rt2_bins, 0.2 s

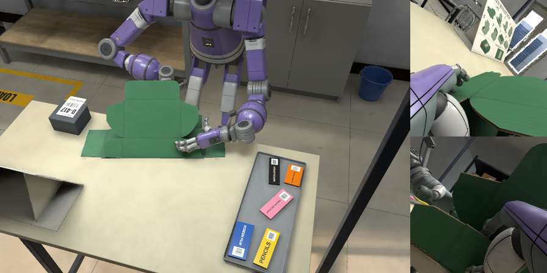R 424 -35 842, 66 29 -70, 63 29 72, 21, tips 15 28 124, 21 64 125, 4 63 125, -12 63 122. L 484 49 864, -46 -85 -26, -89 45 8, 96, tips 15 36 106, 21 -129 107, 4 -130 108, -12 -124 109. Base. Camera 1414 398 1916, -64 -20 -74, -28 96 -2

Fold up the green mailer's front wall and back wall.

0 123 127 131 128 128 128 180 128 126 127 128 129 128 128 130 128 128 130 128 128 128 128 128 128 128 0 128 128 128 128 128 128 128 128 128 127 126 127 128 128 128
